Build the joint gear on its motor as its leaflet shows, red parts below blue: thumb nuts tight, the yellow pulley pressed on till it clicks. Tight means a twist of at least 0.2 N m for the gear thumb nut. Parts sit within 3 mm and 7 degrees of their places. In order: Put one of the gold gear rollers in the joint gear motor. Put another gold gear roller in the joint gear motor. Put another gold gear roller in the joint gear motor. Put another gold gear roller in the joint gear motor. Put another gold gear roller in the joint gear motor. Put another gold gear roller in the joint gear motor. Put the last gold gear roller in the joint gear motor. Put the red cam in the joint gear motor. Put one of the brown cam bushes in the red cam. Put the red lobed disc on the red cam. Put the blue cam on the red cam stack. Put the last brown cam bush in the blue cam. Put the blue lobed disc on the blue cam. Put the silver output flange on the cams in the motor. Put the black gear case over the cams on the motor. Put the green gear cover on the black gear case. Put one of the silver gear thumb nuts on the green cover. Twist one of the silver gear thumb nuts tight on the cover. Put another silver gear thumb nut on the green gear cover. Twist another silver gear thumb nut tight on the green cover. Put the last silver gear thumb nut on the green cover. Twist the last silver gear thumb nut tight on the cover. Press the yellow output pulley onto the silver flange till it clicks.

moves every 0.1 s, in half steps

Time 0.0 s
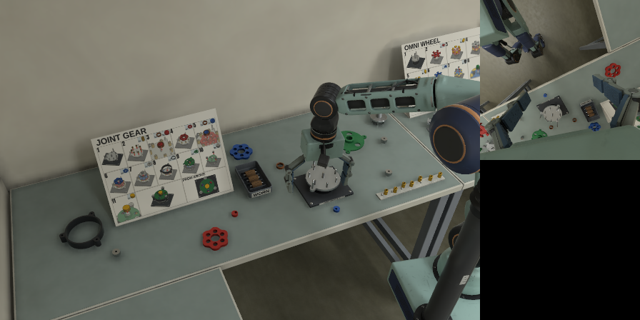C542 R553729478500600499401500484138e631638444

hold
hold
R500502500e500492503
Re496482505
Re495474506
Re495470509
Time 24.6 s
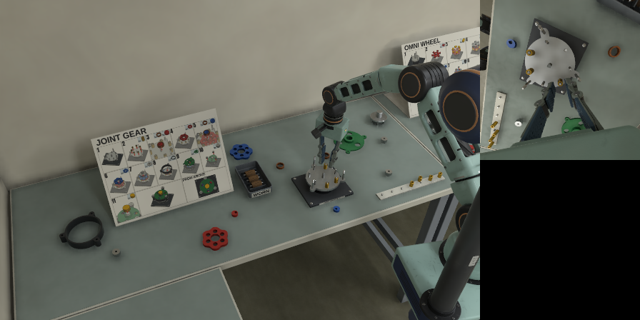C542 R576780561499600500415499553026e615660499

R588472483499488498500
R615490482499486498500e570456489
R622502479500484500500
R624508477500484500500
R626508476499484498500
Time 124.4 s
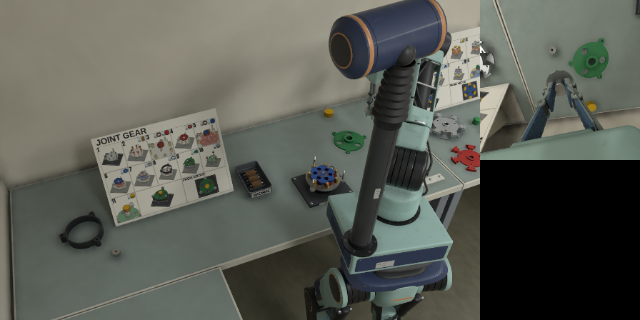C542 R628771627500600500410500456023e632661548

R453492436500508500500
R435492413498510501500
R426492401498510501500
R423492398498512501500
R425492396497512500500
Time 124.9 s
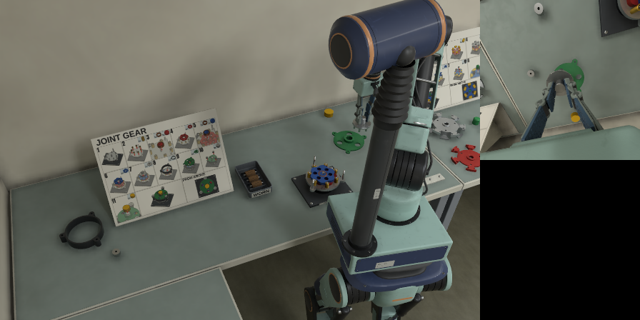C542 R612770604500600501406500465023e624644535

R425492396497512500500
R423492398498512501500
R424492399498512501500
R424492399498512501500
R423494398498512501500
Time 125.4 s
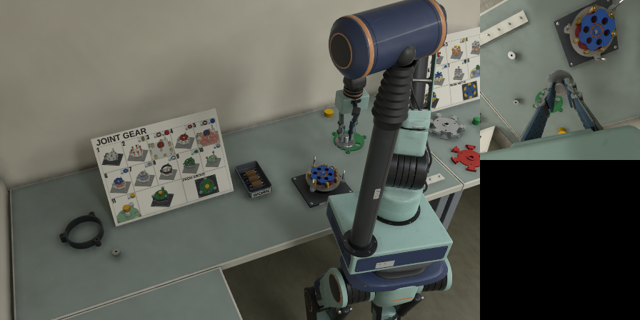C542 R591768576500600501403501476023e611632520

R426494398498510501500
R429496401496510501500
R437502415496510501500
R447510432498508501500
R466514456
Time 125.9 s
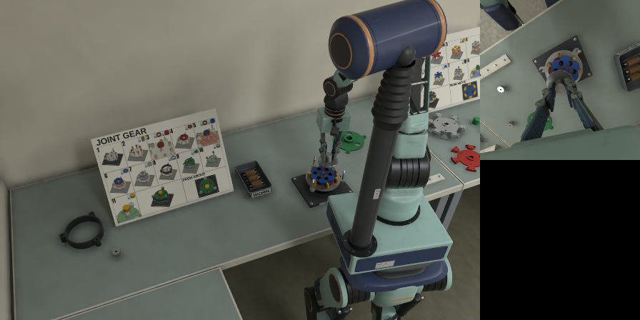C542 R574768552500600501401501486023e602626509

R483516478498502501500
R494512492498502501500
hold
R500498500
hold
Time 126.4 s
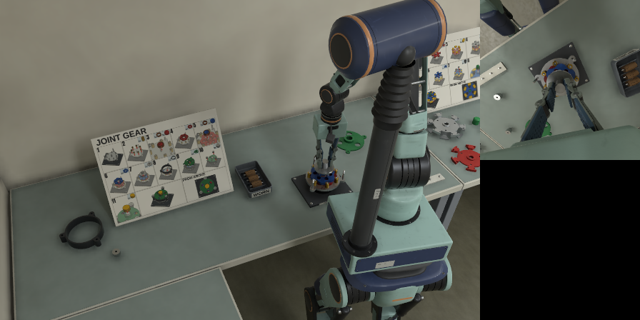C542 R571771549500600500401500487023e600627510

hold
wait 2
R500504503
R501512504
R501514504
R501512502e502508516
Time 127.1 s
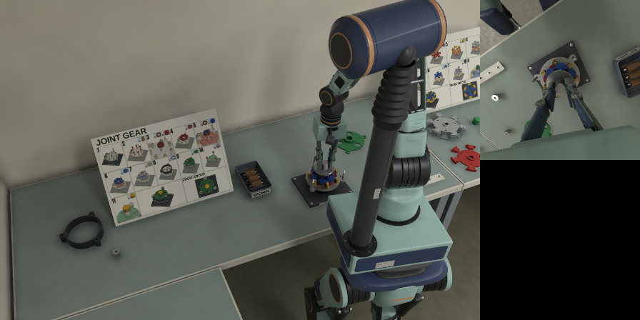C542 R571773549500600500401500487023e600628513

R500506500e503506510
Re501502502
hold
hold
R500508500
R500518500
